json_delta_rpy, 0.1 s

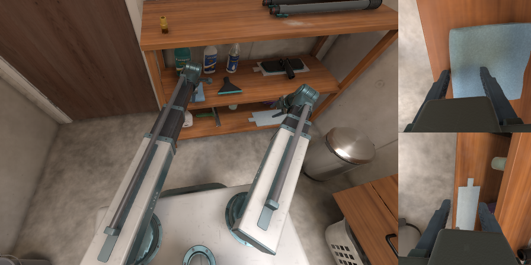R 517 -483 527, 42 0 -91, 91 0 42, 44. L 698 -75 514, 28 0 -96, 96 1 28, 48. Camera 30 -11 1191, 53 -8 -85, -15 -99 0

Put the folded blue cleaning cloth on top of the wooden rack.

{"right": {"position": {"x": -0.5, "y": -0.1, "z": -3.1}}, "left": {"position": {"x": -0.5, "y": -0.2, "z": -2.2}}}
